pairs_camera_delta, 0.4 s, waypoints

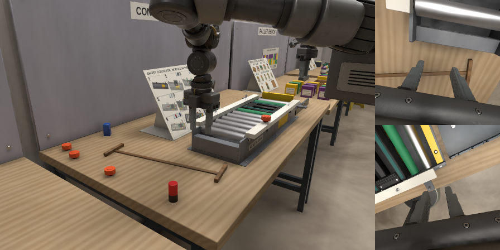R 553 -244 1231, -1 94 33, 73 -22 65, 30. L 42 10 841, -1 95 32, 77 21 -60, 50. Base. Camera 1214, 1 -95 -33

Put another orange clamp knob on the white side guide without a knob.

R: position x=+0 y=+0 z=+0 rotation rx=+0.0 ry=+0.0 rz=-0.1 | L: position x=-86 y=+28 z=-29 rotation rx=+0.3 ry=-30.4 rz=-10.3 | base forward=+0 left=+0 turn_left=+0.0
